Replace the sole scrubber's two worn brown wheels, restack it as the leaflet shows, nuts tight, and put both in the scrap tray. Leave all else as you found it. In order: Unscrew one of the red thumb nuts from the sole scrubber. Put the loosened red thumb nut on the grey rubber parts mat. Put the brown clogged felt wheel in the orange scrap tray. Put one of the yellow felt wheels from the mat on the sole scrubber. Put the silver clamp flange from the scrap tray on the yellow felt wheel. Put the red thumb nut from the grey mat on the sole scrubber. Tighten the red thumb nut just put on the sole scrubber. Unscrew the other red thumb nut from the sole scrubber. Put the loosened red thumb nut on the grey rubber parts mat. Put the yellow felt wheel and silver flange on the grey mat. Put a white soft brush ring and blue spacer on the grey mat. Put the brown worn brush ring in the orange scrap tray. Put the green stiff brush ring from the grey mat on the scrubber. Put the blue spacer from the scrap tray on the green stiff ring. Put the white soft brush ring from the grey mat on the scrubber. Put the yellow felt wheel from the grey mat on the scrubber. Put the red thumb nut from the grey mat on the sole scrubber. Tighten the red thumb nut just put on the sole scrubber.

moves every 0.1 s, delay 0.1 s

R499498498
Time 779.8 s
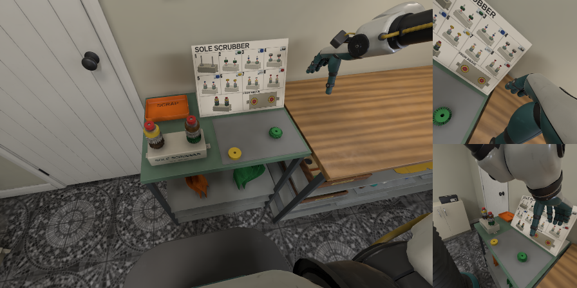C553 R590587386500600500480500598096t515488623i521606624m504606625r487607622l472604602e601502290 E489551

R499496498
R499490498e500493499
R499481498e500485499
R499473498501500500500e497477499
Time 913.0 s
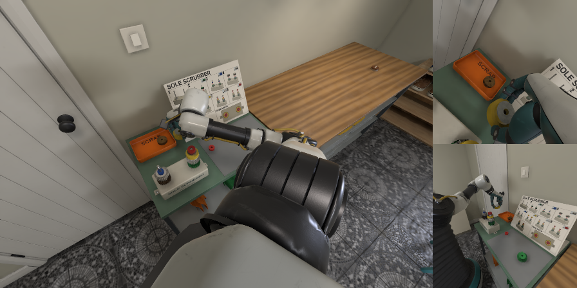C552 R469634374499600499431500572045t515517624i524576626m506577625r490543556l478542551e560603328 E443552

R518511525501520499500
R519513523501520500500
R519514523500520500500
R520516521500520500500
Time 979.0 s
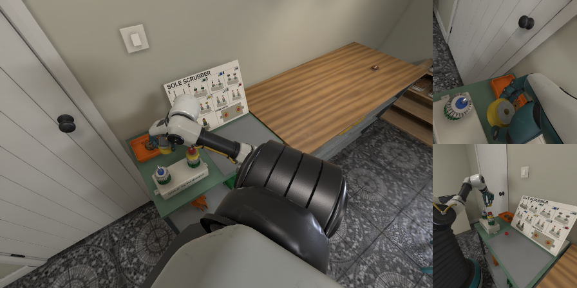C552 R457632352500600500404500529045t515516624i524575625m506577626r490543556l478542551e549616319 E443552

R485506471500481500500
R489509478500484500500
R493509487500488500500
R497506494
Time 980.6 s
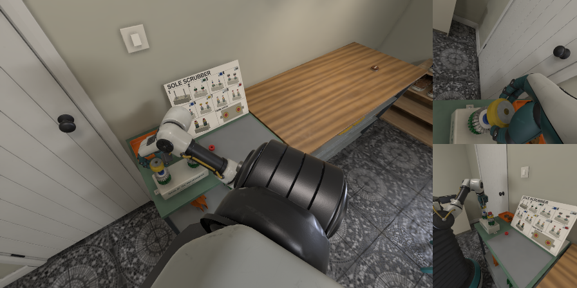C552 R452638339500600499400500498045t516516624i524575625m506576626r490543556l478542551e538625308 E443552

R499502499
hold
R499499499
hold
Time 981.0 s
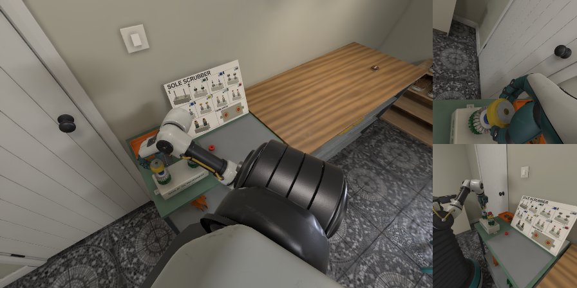C552 R452640339500600499400500498045t515516624i524575625m507576625r490543556l478542551e538625307 E443552

hold
R499501499
R499504499
R499505499
R499505499
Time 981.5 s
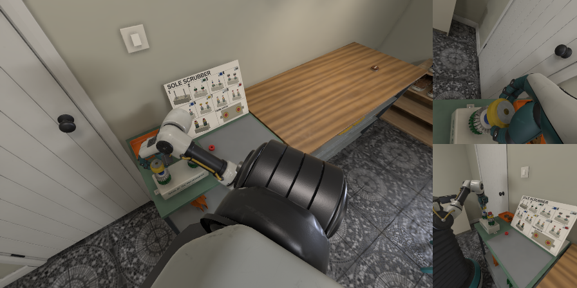C552 R451641339500600499400500498045t515516624i524575625m507576625r490543556l478542551e538625306 E443552

R500505499
R500504499
hold
R499500499
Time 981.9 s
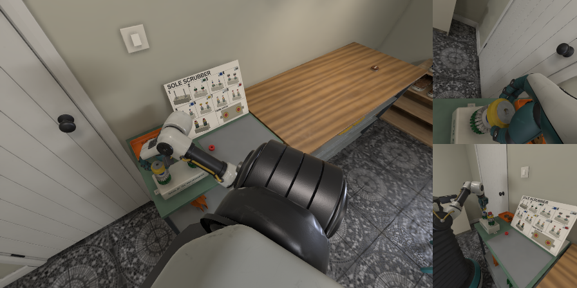C552 R452643339500600499400500498045t515516624i524575625m507576625r490543556l478542551e538626305 E443552

hold
R499499499
hold
R499500499
R499503499
R499505499
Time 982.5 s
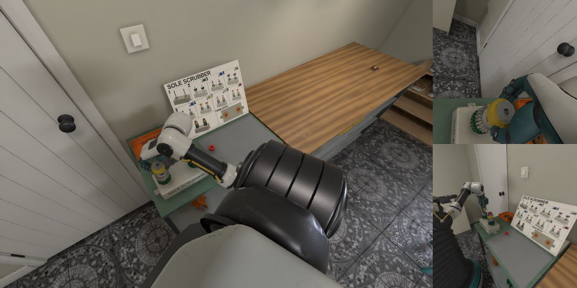C552 R451644339500600499400500498045t515516624i524575625m507576625r490543556l478542551e538626305 E443552

R499507499
R499506499
R499506499
R499505499t500506500i499497500m500497500
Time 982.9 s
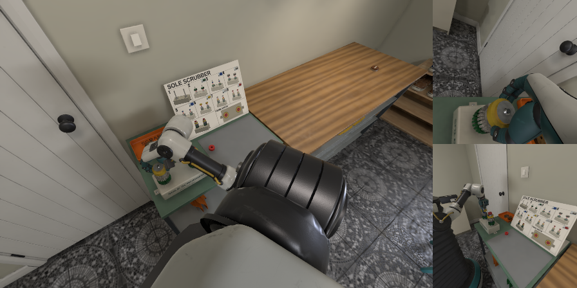C552 R451647339500600499400500498045t515516624i524575625m507576625r490543556l478542551e538627303 E443552

R499503499t501500500i500500501m500499500
R499501499t500498500i500502500m500502500
Rt500496500i500504500m500504500
Rt500491500i500512499m500511500r500499502l500499501
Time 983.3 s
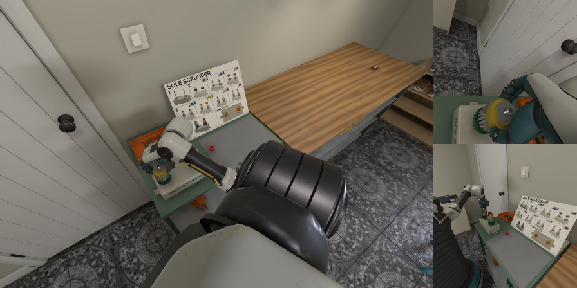C552 R451648339500600499400500498048t515514624i524577626m507578625r490543556l478542551e538627302 E443552

Ri500510500r500497503l500499504
Rt500495500m500506500r500498506l500499503
Rt500499500r500499504l501499505
R499491499
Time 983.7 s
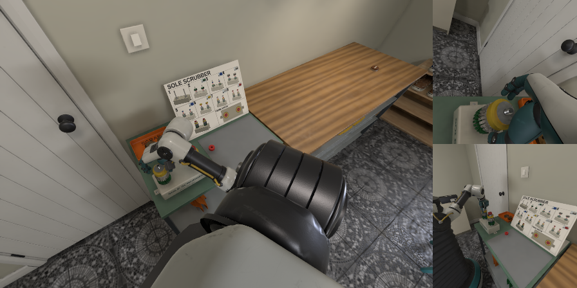C552 R451648339500600499400500498067t515506624i524587626m507588625r490540561l478540554e538627302 E443552

R499475498m499500500r500500502l501499504
R500464500501499500500t500503500m499499500r500500504
R501465504500498500500t500508500i500498500m500497500r500500502l500500501
R504477515500495499500t500505500i500496500m500495500r500500502l500500501
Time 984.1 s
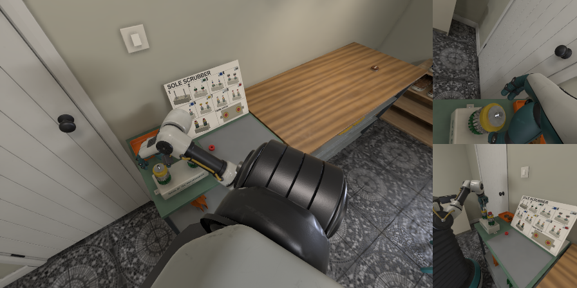C552 R451639339500600500400500497065t515507624i524587626m506587625r490540564l479539559e538626306 E443552

R509490531500491500500t500505500m500495500
R514502545500489500500t500504500i500496500m500495500
R518508552499487500500i500496500m500495500
R518510554499487500500t499503500i500495500m500496500
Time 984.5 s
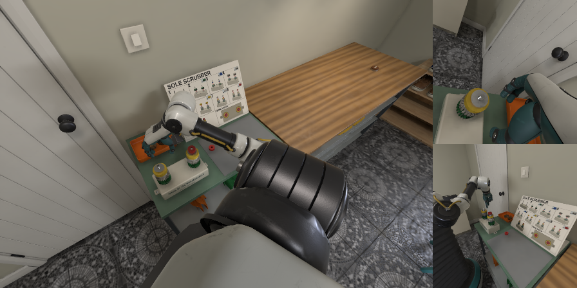C552 R456636352501600500401501485052t516514624i524583626m506581626r490540566l479539560e547613324 E443552

R519510556500487501500i500495500
R521512554501487501500t500504500i500498500m500498500l500500499
R526516550501486500500t500501500i500499500m500499500l501500500
R531522542500486500500t500499500l501500500
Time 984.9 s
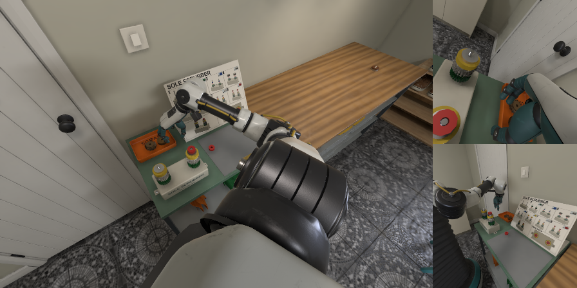C552 R464642374500600500406500467045t515518624i524578626m506577625r490540566l479539559e549600336 E443552

R536526535500486500500l500500501
R541530526501486500500t500499500
R544534516501486500500
R546537507501486499500
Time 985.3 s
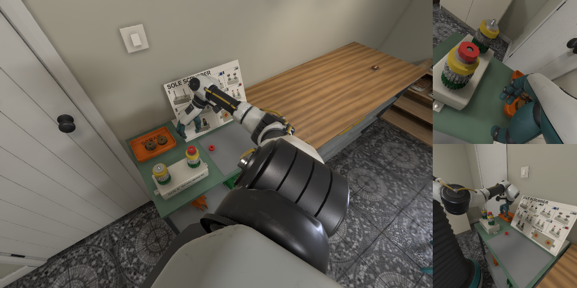C552 R479653388500600500414500449046t515516624i524578626m506577625r491540566l479539560e545598339 E443552

R545536501500486499500
R540534498500487500500l500500499
R529531499501489500500
R518525499501492499500
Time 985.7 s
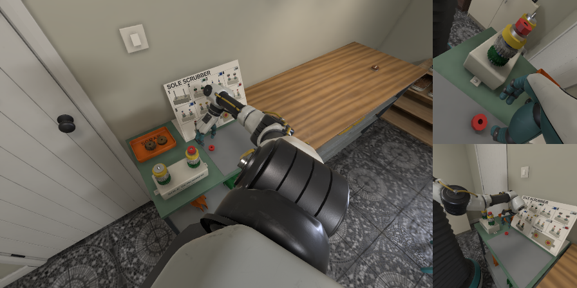C552 R496668389500600499425499434046t515516624i524578626m506577625r491540566l479539560e545599339 E443552

R507513499
hold
hold
hold
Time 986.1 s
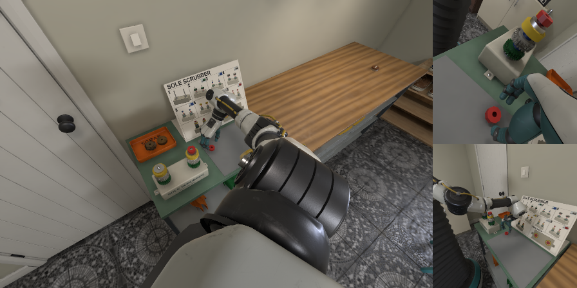C552 R499673389501600500428500431046t515516624i524578626m506577625r491540566l479539559e541600338 E443552

hold
hold
R500497498
hold
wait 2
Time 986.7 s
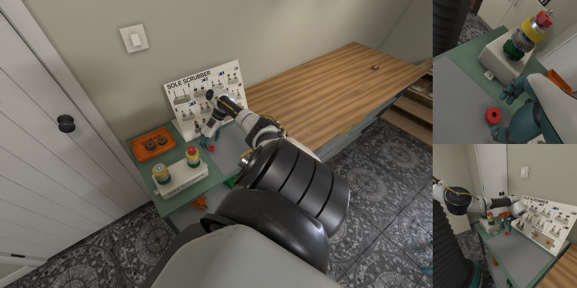C552 R499673389501600500428501431046t515516624i524578626m506577625r491540566l479539559e541600338 E443552

R500510498
R500521498t500505500i500494500m500495500
R498521497
R499511498t500510500i500494500m500494500
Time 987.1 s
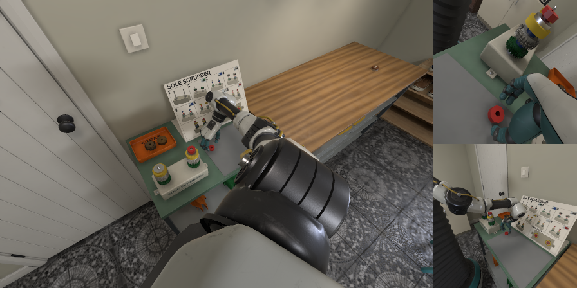C552 R499678389500600500428500431044t515517624i524576626m506576626r491540566l479539559e537602338 E443552

R500504499t500504500i500494500m500495500
R500502498t500504500i500494500m500495500
Rt500501500i500498500m500498500
Rt500505499i500497499m500498499
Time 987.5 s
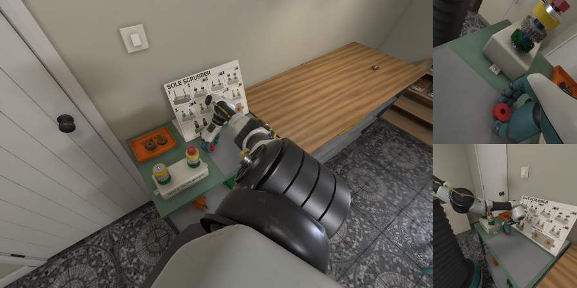C552 R499682389501600500428500431029t515524625i524568626m506568626r491540566l479539559e533602338 E443552

Rt501509498i499496499m500497499r500500497l501500498
Rt501505499i499497499m500498499
Rt501505499m500498499r500500497l501500497
R501488499t500507499i500496499m500497499r500500497
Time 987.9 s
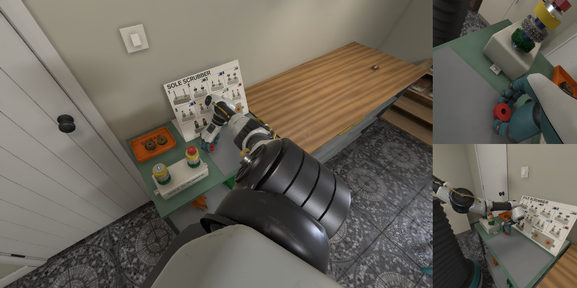C552 R499682389501600500428500431026t515526624i524567625m506567625r491540563l479539558e533602338 E443552

R501472499l500500498
R500455498t500508498i500495499m500496499r499500497l500500498
R496444496t501509498l500500498
R492438495t501510498i499494499m500495499r500501497l500501498
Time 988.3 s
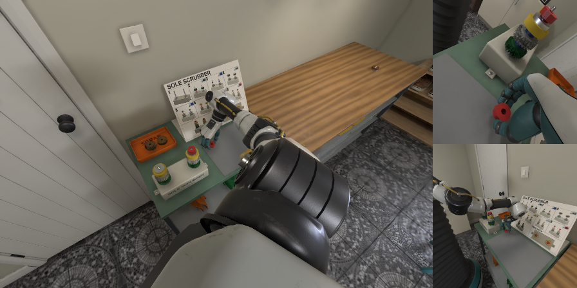C552 R499673389501600500428501431025t515527624i524567625m506567625r490540560l479539555e542600338 E443552

R487438493t501511498l500501498
R480442491499501501500m500495498r500501498l500501498
R470450490499504501500r499501498
R461459485499508500500i499494498l500501499
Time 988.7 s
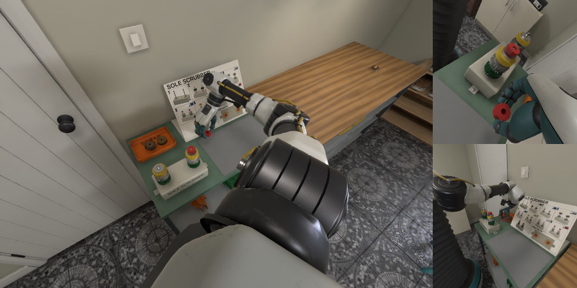C552 R494649387501600501428501431025t515527624i524566626m506567625r490541557l479540552e553589342 E443552

R455467477500510500500
R454474468500510500500r500502499l500501499
R457477460500510501500
R461480454500511501500
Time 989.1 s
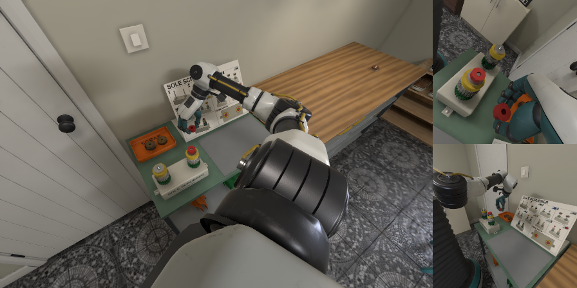C552 R478636379501600500420501440025t515527625i524566625m506566625r490542556l478541551e553588343 E443552

R467483451500511500500
R469485448499510500500
R470487447499510501500
R470495448500510501500
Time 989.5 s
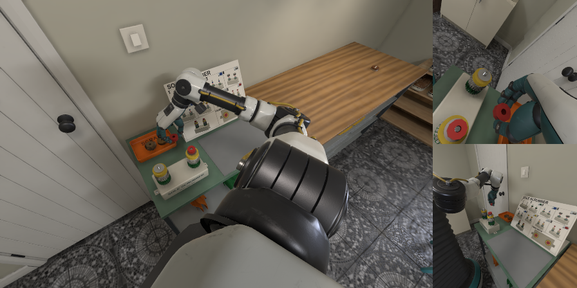C552 R464629360501600500412501452025t515527625i524566625m506566625r490543555l478542551e553593340 E443552

R472506451500510501500
R478516462500509500500
R487524476500507500500
R495522488500505500500t502511497
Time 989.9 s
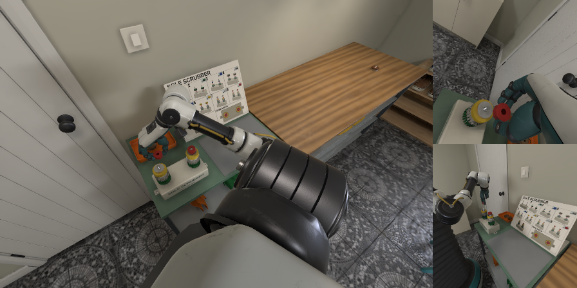C552 R453631342500600500407500464025t515527625i524566625m506566625r490543555l478542551e543613325 E443552

R500512496
hold
hold
hold
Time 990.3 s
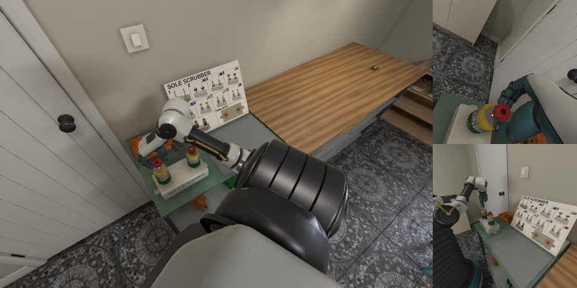C552 R452637339500600500405500469024t515527624i524566625m506566625r490543555l478542551e541619318 E443552

hold
hold
R498499499
hold
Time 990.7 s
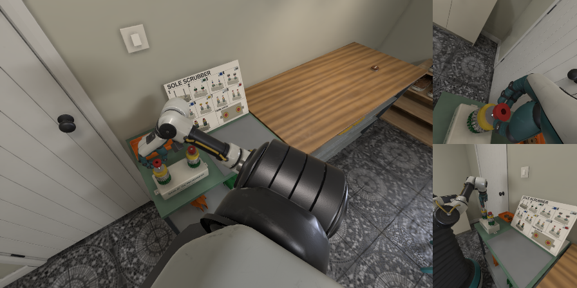C552 R452637339500600500405500468024t515527624i524566625m506566625r490543555l478542551e541619318 E443552

hold
hold
R498501499
R498503499
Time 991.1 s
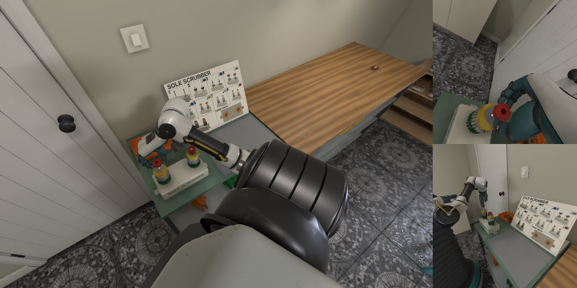C552 R452637339500600500405500468024t515527624i524566625m506566625r490543555l478542551e540619318 E443552

R498504499
R499503499
R499502499
R499501499
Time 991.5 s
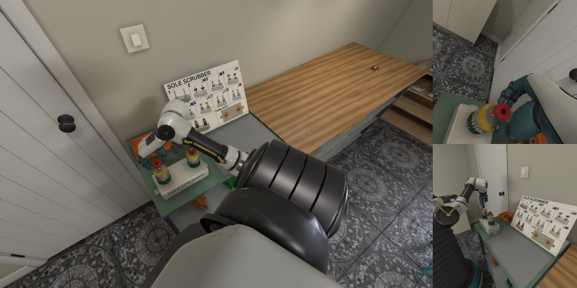C552 R452639339500600500405500468024t515527624i524566625m506566625r490543555l478542551e539620316 E443552

R499502499
R499503499
hold
R500501499500500499500
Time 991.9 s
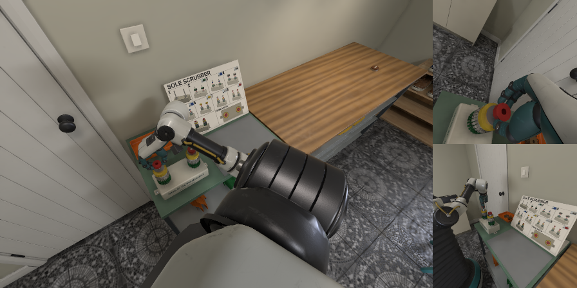C552 R451640339500600500405500468024t515527624i524566625m506566625r490543555l478542551e539621316 E443552

hold
hold
hold
R499501499
